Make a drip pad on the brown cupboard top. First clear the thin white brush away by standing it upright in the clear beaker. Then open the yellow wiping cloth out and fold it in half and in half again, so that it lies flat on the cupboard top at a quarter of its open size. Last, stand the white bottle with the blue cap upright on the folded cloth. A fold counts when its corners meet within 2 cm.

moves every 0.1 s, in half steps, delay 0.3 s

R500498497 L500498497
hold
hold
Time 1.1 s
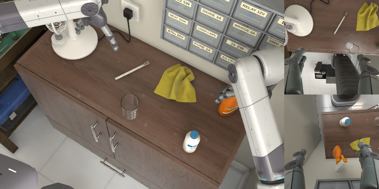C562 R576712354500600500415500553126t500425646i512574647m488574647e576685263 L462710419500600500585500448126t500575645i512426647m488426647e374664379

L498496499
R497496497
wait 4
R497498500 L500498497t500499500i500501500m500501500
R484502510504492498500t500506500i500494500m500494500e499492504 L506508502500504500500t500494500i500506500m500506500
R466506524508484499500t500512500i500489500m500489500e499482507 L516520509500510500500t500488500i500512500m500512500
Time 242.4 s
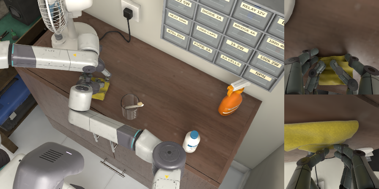C562 R449782420504569572402490515010t500486646i512513647m488513647e521735317 L453784425501600506594501465066t500542645i512459647m488458646e367697386

Lm500502500
R500494497
R501480496 L498498499498500496500
R502468494500502500500i500500501 L497494497496500489500
R506466484500508506500 L497492500496494483500
R511472472502514510500 L496492502494488479500m500502501e472504489
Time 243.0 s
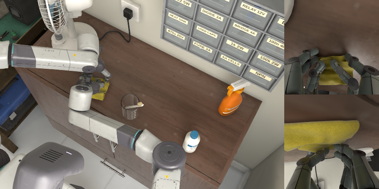C562 R449782420504569572402490515011t500486646i512513646m488513647e521734317 L453784425502600506594500465066t500542645i512459647m488458646e366698386

R521482457502522515500i500499500 L496490505493486478500
R526486449504530520500i500500499 L497492503493486478500
R528488447506532521500 L499494502496490483500
R525490450504530520500 L498496499498496490500
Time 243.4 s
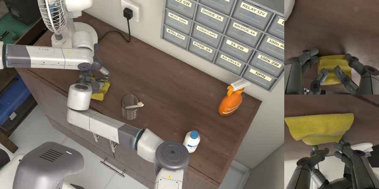C562 R451776416506569572403486521011t500486646i512514647m488513647e526735316 L452783426513599502595488470066t500542645i512459647m488459646e360698383

R520492462502522515500
R514494472502516510500
R507496485
Lm500501500
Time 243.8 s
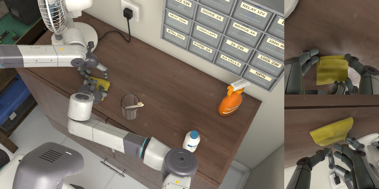C562 R456775406511568572413471540011t500486646i512513646m488513647e531741312 L452782427522597501595479475066t500542645i512459647m488459647e356700382

hold
hold
hold
R497504497
R491512498
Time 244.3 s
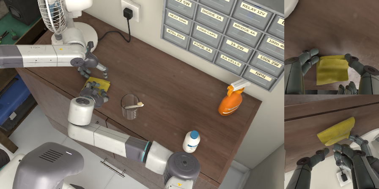C562 R458774404513568572416468544011t500486646i512514646m488513647e531742311 L452782427522597500594478475065t500542645i512459647m488459647e356700382

R493516496
R498514496
R501510496e500500500
R500508497e500498503 Lm500499500
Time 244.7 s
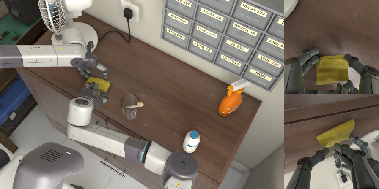C562 R456777404513568572416469544011t500486646i512514646m488513647e530743311 L452782427522597500594478475065t500542645i512459647m488459647e356700382

hold
hold
hold
hold
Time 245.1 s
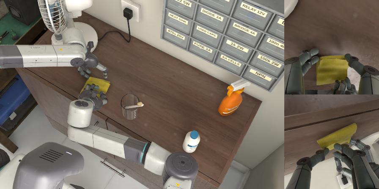C562 R456779404513568572416469544011t500486646i512514646m488513647e530743312 L452782427522597500594478475066t500542645i512459647m488459646e356700382

R501504496
R503510497
R501512498
R501508498
R500506497
